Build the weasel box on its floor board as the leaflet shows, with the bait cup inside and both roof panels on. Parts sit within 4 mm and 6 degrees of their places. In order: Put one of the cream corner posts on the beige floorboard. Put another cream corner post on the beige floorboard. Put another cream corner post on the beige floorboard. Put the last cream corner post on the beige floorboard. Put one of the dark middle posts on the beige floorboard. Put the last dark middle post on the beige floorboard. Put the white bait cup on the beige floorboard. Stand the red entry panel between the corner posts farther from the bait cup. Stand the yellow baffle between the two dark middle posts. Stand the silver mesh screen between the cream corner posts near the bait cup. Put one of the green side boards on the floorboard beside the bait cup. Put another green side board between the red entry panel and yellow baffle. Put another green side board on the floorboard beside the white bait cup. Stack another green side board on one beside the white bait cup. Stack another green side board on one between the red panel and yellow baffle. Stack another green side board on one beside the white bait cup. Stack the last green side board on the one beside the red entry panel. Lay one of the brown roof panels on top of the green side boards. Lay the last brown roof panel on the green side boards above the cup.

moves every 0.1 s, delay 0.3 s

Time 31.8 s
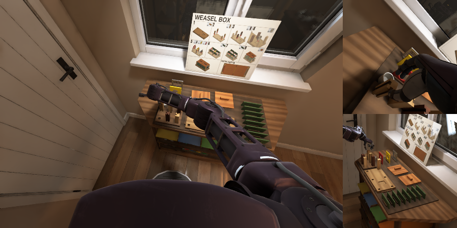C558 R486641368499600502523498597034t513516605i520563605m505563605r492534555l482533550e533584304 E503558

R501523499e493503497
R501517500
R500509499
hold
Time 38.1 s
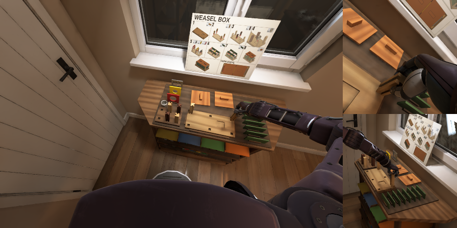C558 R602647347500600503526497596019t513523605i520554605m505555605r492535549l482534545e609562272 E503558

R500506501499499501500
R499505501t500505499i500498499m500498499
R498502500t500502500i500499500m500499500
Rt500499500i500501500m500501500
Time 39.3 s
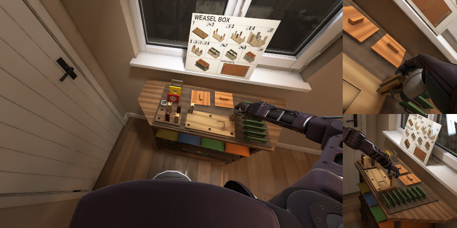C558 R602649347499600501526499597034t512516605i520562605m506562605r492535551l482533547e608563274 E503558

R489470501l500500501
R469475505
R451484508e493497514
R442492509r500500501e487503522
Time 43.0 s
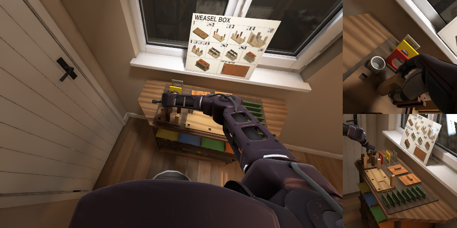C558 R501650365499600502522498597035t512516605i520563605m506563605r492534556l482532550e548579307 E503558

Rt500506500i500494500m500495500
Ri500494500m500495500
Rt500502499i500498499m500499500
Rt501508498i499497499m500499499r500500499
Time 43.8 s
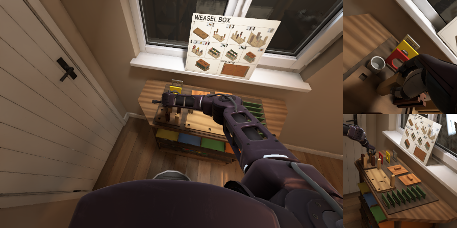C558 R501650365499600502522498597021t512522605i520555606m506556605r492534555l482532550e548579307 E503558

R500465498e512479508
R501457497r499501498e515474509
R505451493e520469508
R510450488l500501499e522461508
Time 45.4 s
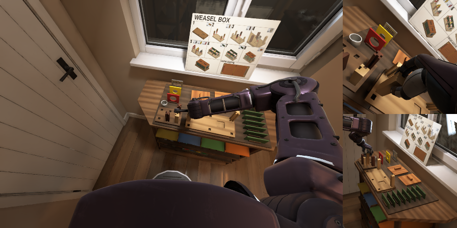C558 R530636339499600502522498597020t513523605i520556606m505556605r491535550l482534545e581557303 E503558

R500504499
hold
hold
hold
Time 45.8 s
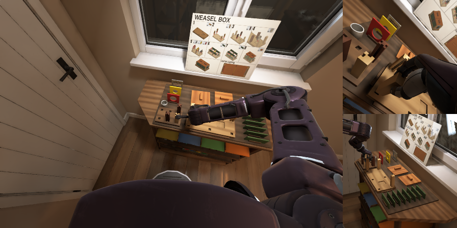C558 R531644338499600502522498597020t512522605i520555606m505556605r491535549l482534545e581564302 E503558

R498501498501502500500
R498502497501504500500
R498503497
R500504498
R500504499
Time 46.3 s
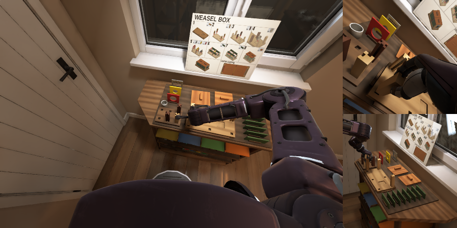C558 R531644338499600503524497597020t512522605i520555606m505556605r491535549l482534545e581565301 E503558

R500504499
hold
hold
hold
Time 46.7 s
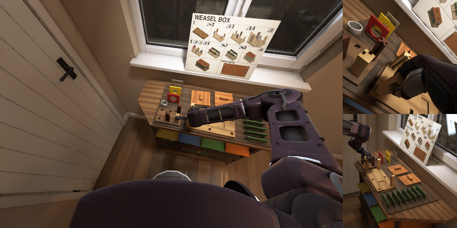C558 R531646337499600503526497597020t512522605i520555606m505556605r491535549l482534545e580566301 E503558

R498503500500501499500
R498506500
R498507500e495502502
R499505499t501506499i499497499m500498499
Rt500502500i500499500m500499500
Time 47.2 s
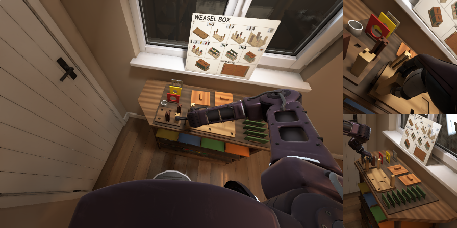C558 R531647337500600503526497597020t512522605i520555606m505556605r491535549l482534545e580567301 E503558

R500499499t500499500i500501500m500501500
Rt500497500i500503500m500503500
Rt500495500i500505500m500505500
Rt500493499i500507500m500507500r500500502l500500501
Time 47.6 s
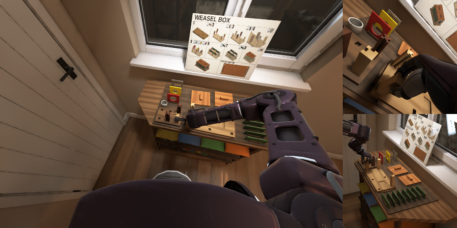C558 R531649337500600503526497596021t512522605i520555606m505556605r491535549l482534545e578568302 E503558

Rt501496499m500504500
Ri500502500l501498503
Rt501500500r500500502l501498503
R499492499t500501500
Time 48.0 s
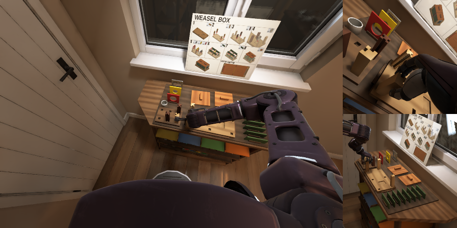C558 R531649337500600503526497596031t512517605i520560606m505561606r492535550l482534545e579568302 E503558

R498479500r500500502
R492473502r500500502l500500501
R480478506500499500500l500500501
R468487510499498500500r500500502e476495514
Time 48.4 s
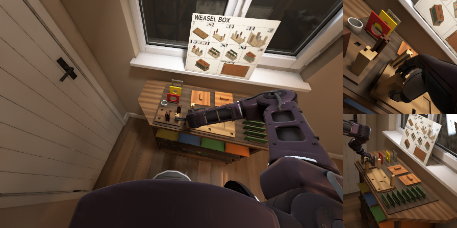C558 R531648337500600503526497596035t513515605i520563606m505563606r492534552l482532548e579567302 E503558

R459494513499497500500l500501501e468498516
R461501512499497501500e468503513
R470506508500498501500e474507508
R483507504r500499500
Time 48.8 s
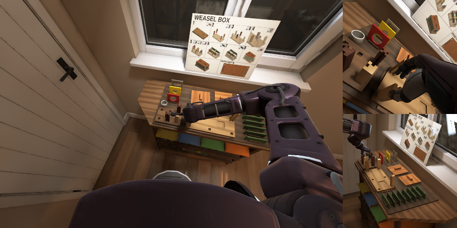C558 R524640340500600503525498597034t513516604i520563606m505563606r492534555l482532549e575563305 E503558

R492504501
hold
hold
hold
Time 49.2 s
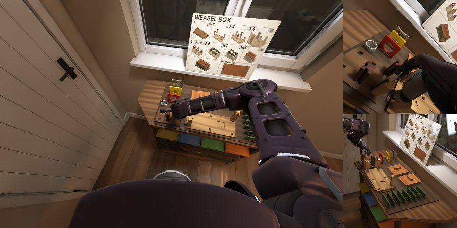C558 R513641343499600502523499597034t513516604i520563606m505563606r492534556l482533550e565565308 E503558

R500510499
R500520499
R500522499
R499517500
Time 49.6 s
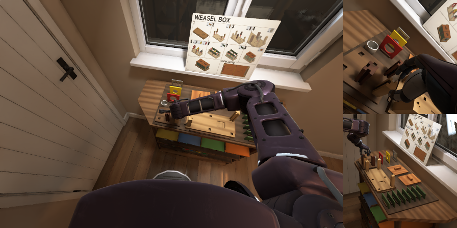C558 R512642344499600502523498597034t513516604i520563606m505563606r492533555l482533550e564565309 E503558

R499510499
hold
hold
Rt500505500i500493500m500494500
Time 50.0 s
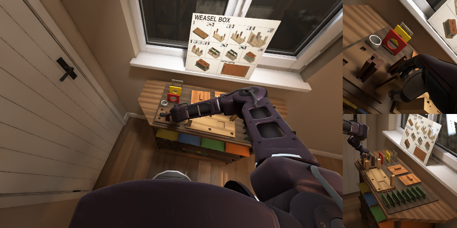C558 R512650344499600502523498597034t513516604i520563606m505563606r492533555l482533550e563571307 E503558

hold
Rt500505500i500493500m500494500
Rt500504500i500493500m500494500
Rt500504500i500493500m500494500
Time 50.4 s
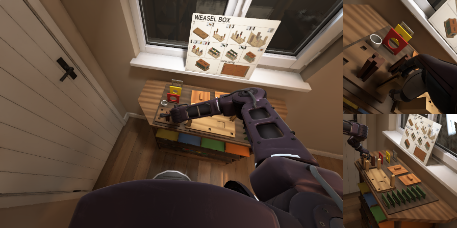C558 R512650344499600502523498597028t513518604i520559606m505560606r492533555l482533550e563571307 E503558

Rt500501500i499497499m500499499
Rt501506498i499496498m500499498r500500499
Rt501509498m500498499r500500498l500500498
R499498500r500500497
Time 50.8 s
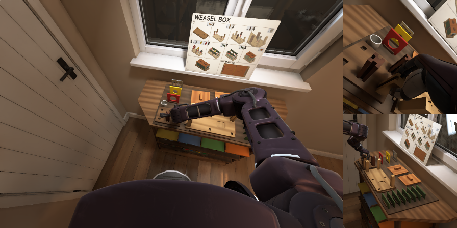C558 R512650344499600502523498597021t512520605i521553607m505554606r492533555l482533550e563571307 E503558

R500489500i499495499l501500498
R500477500m500497499r500500498l501500498e505483504
R502465498e510474505
R504456497e512463506
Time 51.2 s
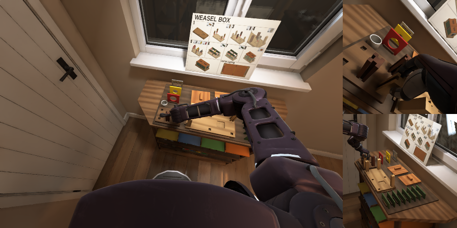C558 R512650344499600502523498597020t513521604i520553606m505555606r492533553l482533548e563571307 E503558

R513450496r500501498l500501498e517453504
R524449494e521443500
R536457491e533452491
R544466489499500499500e542465480
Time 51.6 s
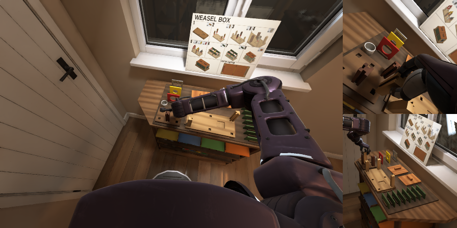C558 R514638343499600502523498597020t513521605i520553606m505554605r492533552l482533547e566562309 E503558

R552480487
R556491486
R558500484
R555506484e549507455
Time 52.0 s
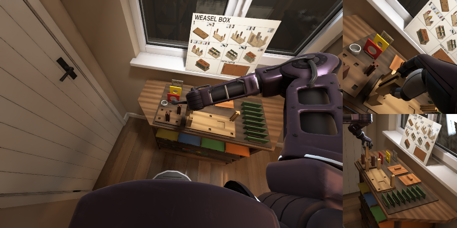C558 R529619340499600502522498597020t513521605i520553606m505554605r492534550l482534545e579543306 E503558

R554511484e544514452
R553513485e539520446
R554514485e534518445
R556513486e528508447
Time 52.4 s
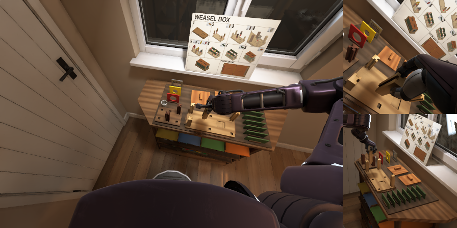C558 R552620334499600502522499597020t513521605i520553606m505554605r492534550l482534545e598543290 E503558

R556514485e521506450
R553515486e516506454
R550521486e510507464
R546528488e506505476
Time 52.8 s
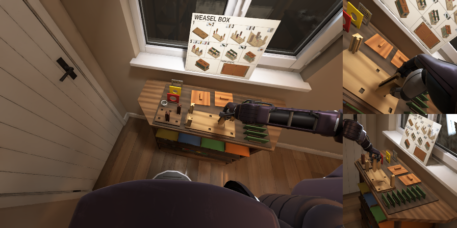C558 R574625329499600502522499597020t513521605i520553606m505554605r492534550l482534545e612549269 E503558

R532532491e501506493
R518532495
R506523498
R500512499
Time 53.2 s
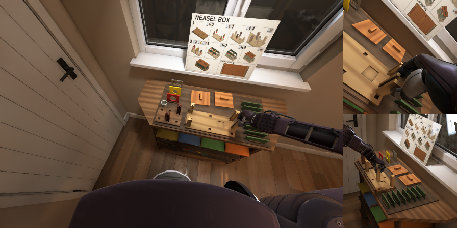C558 R594635324499600502522499597020t513521605i520553606m505554605r492534550l482534545e617551255 E503558

R498503499
hold
R499500500
hold
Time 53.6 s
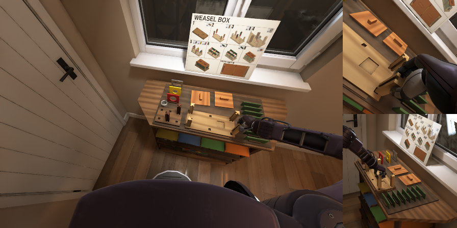C558 R597643323499600502522499597020t513521605i520553606m505554605r492534550l482534545e616554256 E503558

hold
hold
R499502501500502501500
R499504501501504501500
R499505501
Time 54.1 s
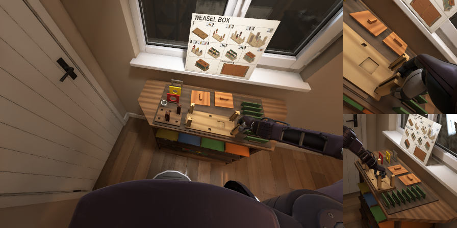C558 R597644323499600502522499597020t513521605i520553606m505554605r492534550l482534545e616554257 E503558

R499504500500502500500
R499503500
R499504500
hold
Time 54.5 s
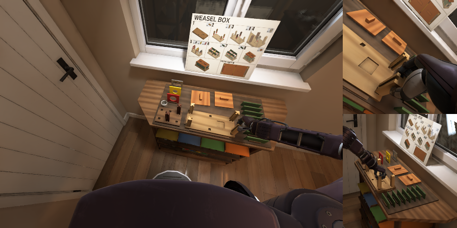C558 R597645323498600502526498597020t513521605i520553606m505554605r492534550l482534545e616555258 E503558

hold
hold
R498502499
R498506499
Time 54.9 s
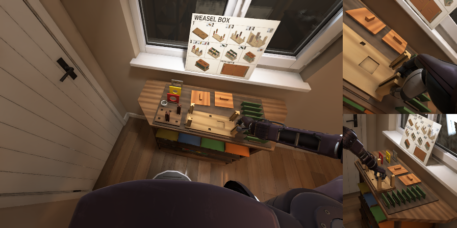C558 R597647323498600502527498596020t513521605i520553606m505554605r492534550l482534545e615556259 E503558

R499507499
R499505499t500505499i500497499m500498499r500501500
R499502499501500500500t500502500i500499500m500499500
Rt500499500i500501500m500501500r500499500
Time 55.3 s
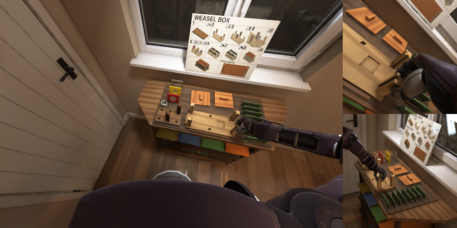C558 R597648323498600502527498596020t513521605i520553606m505554605r492534550l482534545e615557259 E503558

Rt500497500i500503500m500503500r500499500
Rt500495500i500505500m500505500
R499499500t500494500i500509500m500507500r500500502l500499502
Rt500498500r500500503l500498502
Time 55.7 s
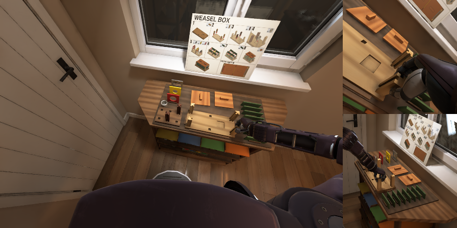C558 R597649323498600503527498596022t512520605i520554606m505555606r492535550l482534545e615558259 E503558

Ri499504499r500500503l500498503
Rr500501503
R499491500i500499500r500500502
R499475500r500500502l500500501
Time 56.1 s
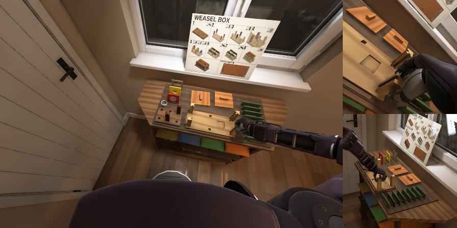C558 R597649323498600503527498596035t512515605i520562606m505562606r492534552l482533546e615558259 E503558

R498464500
R498463499
R499472499l500501501
hold
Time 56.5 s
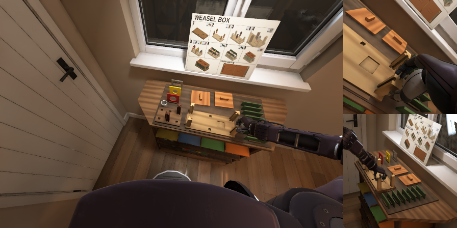C558 R597645323498600503527498596034t512516605i520563606m505563606r492534555l482532548e616556257 E503558

hold
R499500501
hold
hold
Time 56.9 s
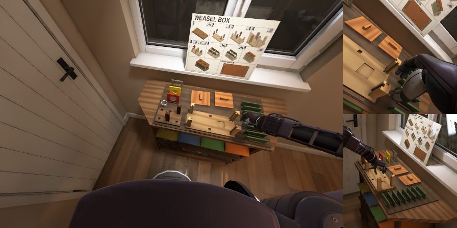C558 R597634323498600503527497596034t512516605i520562606m505563606r492534555l482533550e618552252 E503558

R499499500
Re501500499
R499499500e501503497
Re501506494
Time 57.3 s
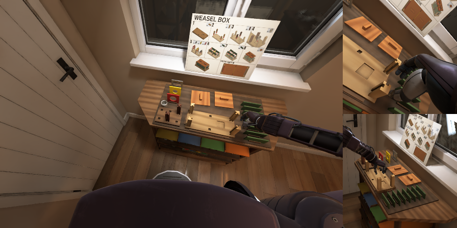C558 R597634323498600503527498596034t512516605i520562606m505563606r492534555l482533550e618552252 E503558

Re502509493
R499499499e502511492
Re502513490
Re502515490
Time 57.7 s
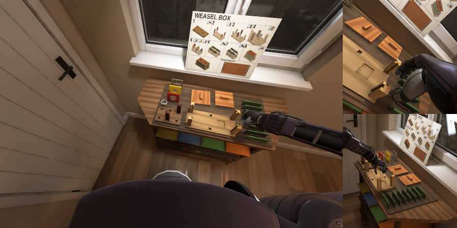C558 R597631323498600503527498596034t512516605i520562606m505563606r492534555l482533550e618550251 E503558

Re501517490
Re501519489
Re501520490
Re501521490
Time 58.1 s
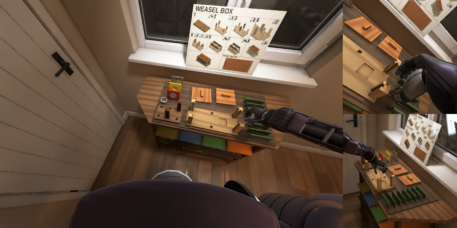C558 R597623323498600503527498596034t512516605i520562606m505563606r492534555l482533550e619547247 E503558

Re501521491
Re501521492
Re500521493
Re500521493
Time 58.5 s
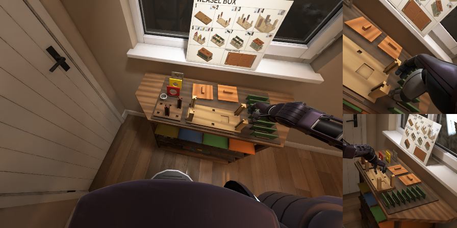C558 R597615323498600503527498596034t512516605i520562606m505563606r492534555l482533550e619546243 E503558

Re500521494
Re500520495
Re500520496
Re500519497
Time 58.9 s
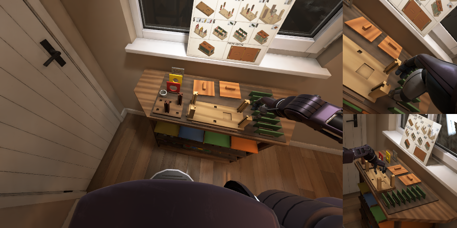C558 R597606323498600503527498596034t512516605i520562606m505563606r492534555l482533550e619546240 E503558

R499500500e500516498
Re500513499
R499501500e500510499
Re500508499
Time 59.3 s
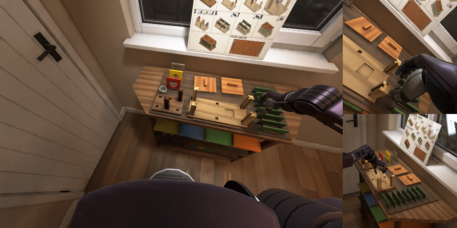C558 R597597323498600503527498596034t512516605i520562606m505563606r492534555l482533550e619546239 E503558

hold
hold
hold
hold
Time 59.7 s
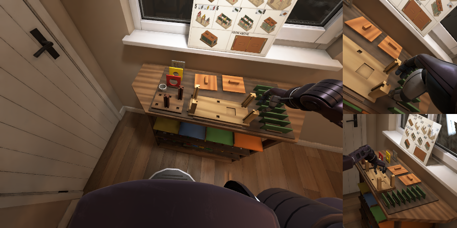C558 R597594323498600503527498596034t512516605i520562606m505563606r492534555l482533550e619546238 E503558

E494496
E473481
E442459
E413439
E399430
E407435
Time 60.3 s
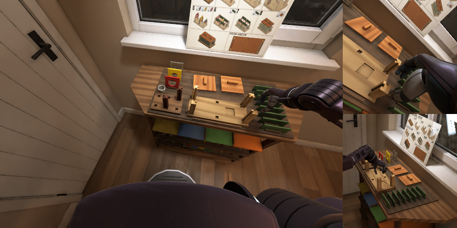C556 R594594325498600503524498597034t512516605i520562606m505563606r492534555l482533550e619546241 E501557

E435455
hold
hold
hold
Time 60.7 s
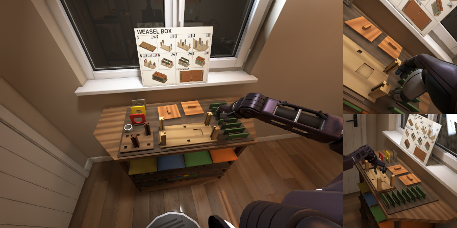C541 R554599348497600502486498599034t512516605i520562606m505563606r492534555l482533550e608551279 E480542

hold
hold
hold
R485501495500493500500
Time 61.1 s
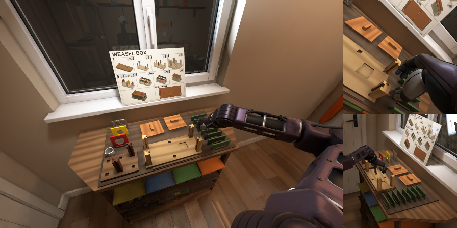C537 R539600353497600502474498597034t512516605i520562606m505563606r492534555l482533550e601553291 E473537

R470502491500486500500
R455502487500479500500
R449502485500476500500
R447502484500474500500
R446502484500474500500
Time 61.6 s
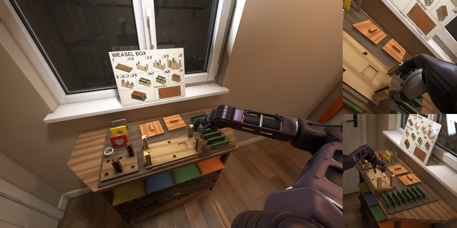C537 R534601351497600501466498594034t512516605i520562606m505563606r492534555l482533550e600552293 E473537

R446502484500475500500
R445502484500474500500
R445502484500474500500
R445501484500474500500
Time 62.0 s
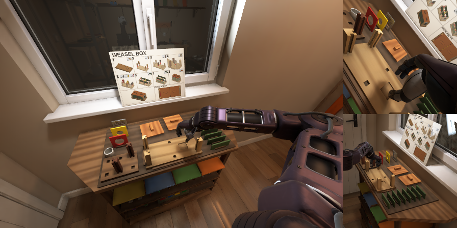C537 R513602345497600500436498577034t512516605i520562606m505563606r492534555l482533550e591550304 E473537

R445501484500474500500e458494526
R446501483500475500500e456492523
R446502483500475501500e454495520
R446503482500475501500e450500518
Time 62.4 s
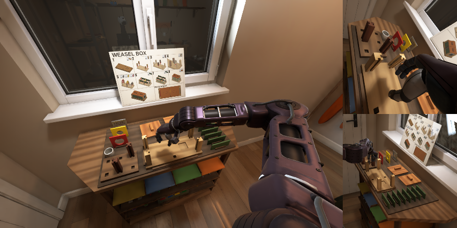C537 R491603339498600499413499549034t512516605i520562606m505563606r492534555l482533550e577548316 E473537

R447504482500474500500e449502515
R448503482500474500500e450503511
R448503483500475501500
R449502483500476501500
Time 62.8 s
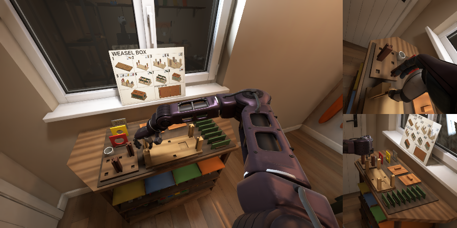C537 R469603332498600498401499515034t512516605i520562606m505563606r492534555l482533550e557545325 E473537

R457507486501482501500
R469510489501488501500
R484508494
R495503497
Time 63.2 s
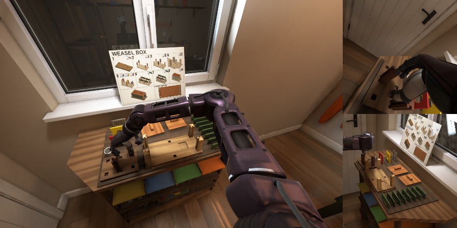C537 R448604325499600497402499480034t512516605i520562606m505563606r492534555l482533550e536548328 E473537

hold
hold
hold
R498510499
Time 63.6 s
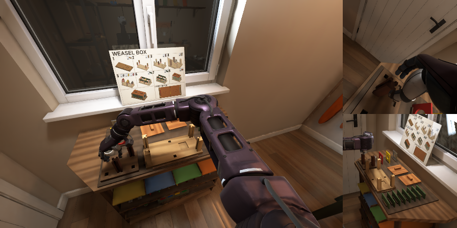C537 R439607322499600498405498470034t512516605i520562606m505563606r492534555l482533550e527552328 E473537

R497520499501500499500
R497523500e493508499
R498517500t500506500i500493500m500494500e496507499
R499509499e500505499
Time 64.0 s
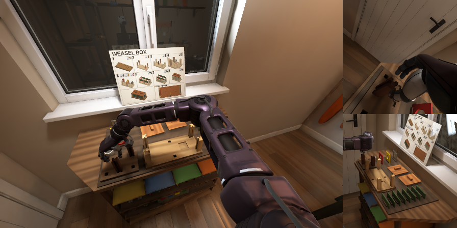C537 R439608322498600498405498470034t512516605i520562606m505563606r492534555l482533550e527552328 E473537

Rt500506500i500493500m500494500e500503500
Rt500505500i500493500m500494500
Rt500500499i500497500m500494500
Rt500502499i499497499m500499499
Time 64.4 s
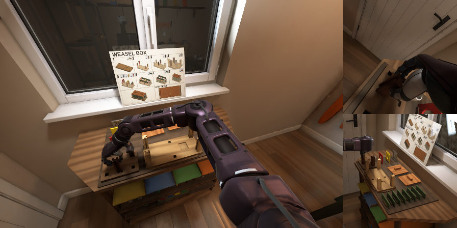C537 R439617323500600498405499470025t512520605i520557606m505558606r492534555l482533550e525557328 E473537

Rt501508498i499496498m500498498r500500499l501500499
Rt501510499r500500497l501500498
R500498499
R499489499t501507498l500500498
